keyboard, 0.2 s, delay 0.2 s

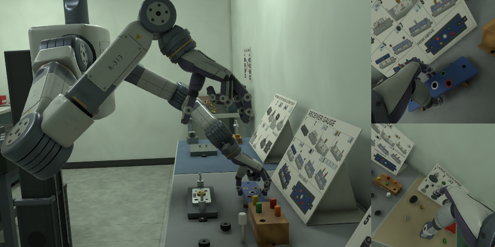R 53 120 784, 0 100 0, 100 0 -2, 96, tips 15 -12 123, 23 106 124, 6 106 125, -10 40 66, -21 39 59. L 199 448 1263, 0 100 0, -100 0 1, 64, tips 15 -8 124, 24 -87 126, 7 -86 125, -10 -40 66, -22 -40 59. Base. Camera 475, -1 16 99, 100 5 0

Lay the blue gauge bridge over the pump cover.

L> x24 thumb 1 -12 -1 index -1 6 -1 middle 0 5 -1 little 1 0 -1
